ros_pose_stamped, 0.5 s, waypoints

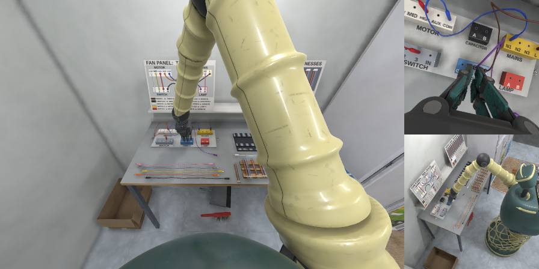R 773 -128 80, 31 -10 -95, -32 -95 0, 8. Base. Head -18 40. Camera 132 -27 638, 73 -24 -64, -31 -95 0
pose: {position: {x: 0.7729, y: -0.1284, z: 0.0800}, orientation: {x: 0.973, y: -0.160, z: 0.162, w: 0.027}}
gripper: {position: 0.0080}
base: {forward: 0.0000, left: 0.0000, turn_left: 0.000}
head: {pan: -0.315, tilt: 0.699}

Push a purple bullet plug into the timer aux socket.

pose: {position: {x: 0.7734, y: -0.1294, z: 0.0567}, orientation: {x: 0.974, y: -0.157, z: 0.163, w: 0.023}}
gripper: {position: 0.0002}
